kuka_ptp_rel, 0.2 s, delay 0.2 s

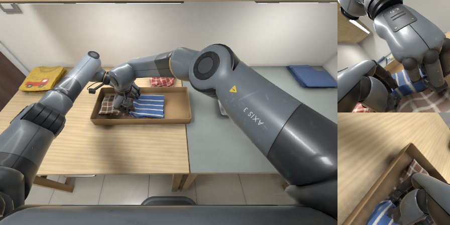R joints 98 -1 -120 43 -47 47 137, 536 179 45, 14 -42 -90, 4 91 -42, 4, tips 17 40 122, 25 60 125, 6 60 125, -14 42 57. L joints 51 35 -32 45 115 -87 -91, 621 176 48, -7 -42 -90, 5 90 -43, 2, tips 17 -42 122, 25 -61 125, 6 -60 125, -14 -42 57. Torso joints 637. Base. Head 0 54. Camera 123 1 602, 58 0 -81, 0 -100 0

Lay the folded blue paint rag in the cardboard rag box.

R: PTP_REL {A1 -0.35, A2 1.97, A3 1.10, A4 2.45, A5 -0.08, A6 -2.51, A7 -0.43}
R: GRIP(21.3)
R: SET_thumb({thumb_x 0.0, thumb_y -3.8, thumb_z 0.5})
R: SET_index({index_x -0.9, index_y 1.4, index_z 0.8})
R: SET_middle({middle_x 0.0, middle_y 0.6, middle_z 1.0})
R: SET_ring({ring_x 0.2, ring_y -1.7, ring_z 2.3})
L: PTP_REL {A1 -0.19, A2 1.01, A3 -1.10, A4 2.89, A5 -1.47, A6 1.11, A7 2.32}
L: GRIP(21.0)
L: SET_thumb({thumb_x -0.1, thumb_y 3.7, thumb_z -0.3})
L: SET_index({index_x 1.0, index_y -1.6, index_z -1.0})
L: SET_middle({middle_x 0.0, middle_y -0.8, middle_z -1.3})
L: SET_ring({ring_x 0.1, ring_y -0.3, ring_z 1.8})
